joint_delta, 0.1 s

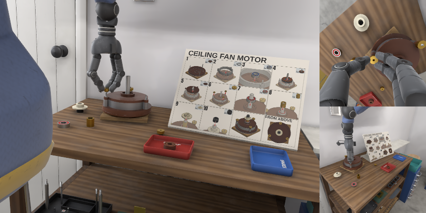R joints 117 5 -131 93 -51 25 -149, 792 53 120, 0 0 -100, 83 -56 0, 11, tips 0 -18 176, 15 16 177, -15 16 178. Torso joints 683. Base. Camera -189 -428 350, 93 26 -26, 29 -96 7

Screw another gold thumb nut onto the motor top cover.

R496500498500502496499489t500511496i500493497m500492497
